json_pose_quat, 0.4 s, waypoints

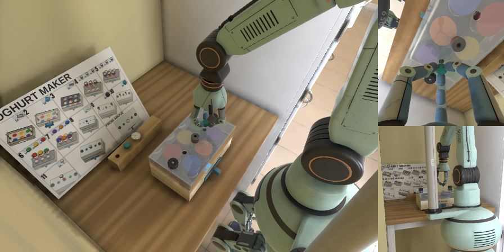R 292 22 988, 0 -1 -100, 100 8 0, 17, tips 0 -15 146, 15 8 146, -14 8 146. Base. Camera 85 437 1527, 34 -53 -78, -81 -59 4
{"arm": {"position": [0.292, 0.022, 0.988], "rotation": [0.004, 0.679, 0.734, -0.002], "gripper": 0.017, "thumb": [0.000, -0.015, 0.146], "index": [0.015, 0.008, 0.146], "middle": [-0.014, 0.008, 0.146]}, "base": [0.000, 0.000, 0.000]}

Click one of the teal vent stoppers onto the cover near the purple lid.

{"arm": {"position": [0.292, 0.024, 0.970], "rotation": [0.008, 0.679, 0.735, 0.001], "gripper": 0.002, "thumb": [0.000, -0.005, 0.141], "index": [0.002, 0.001, 0.139], "middle": [-0.002, 0.001, 0.139]}}
